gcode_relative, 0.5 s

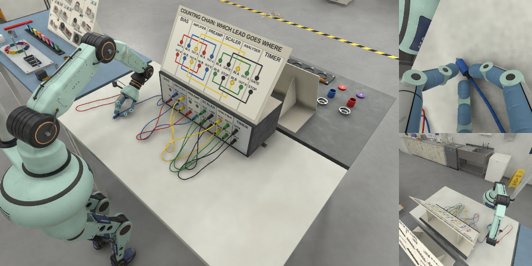R 351 121 16, -83 -10 -54, 54 6 -84, 17, tips 0 -19 147, 14 6 145, -14 6 145. Base. Camera -142 -852 925, 52 46 -72, 66 -75 0

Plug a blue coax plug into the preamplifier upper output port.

G91 G1 X0.0 Y0.0 Z0.0 A0.0 B0.0 C0.0 S2.4
M100 (index) -22.3 -12.9 -13.8
M100 (middle) 21.0 -11.6 -11.7
